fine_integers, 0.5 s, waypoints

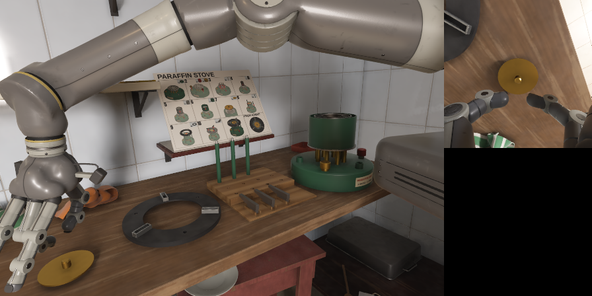R 243 763 81, 3 12 -99, -97 25 0, 28, tips 0 -27 158, 30 125 157, 0 24 160, -30 125 157. Base. Camera -228 487 355, 96 -12 -25, -14 -99 -6
24344,76260,8084,-18659,24025,1142,2803,0,-2725,15813,3034,12469,15657,0,2408,16018,-3034,12505,15662,0,0,0

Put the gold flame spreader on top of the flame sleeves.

24136,76331,1537,-18631,24028,1165,2764,0,-2702,15820,3034,12477,15648,0,2396,16027,-3034,12534,15612,-11,0,1
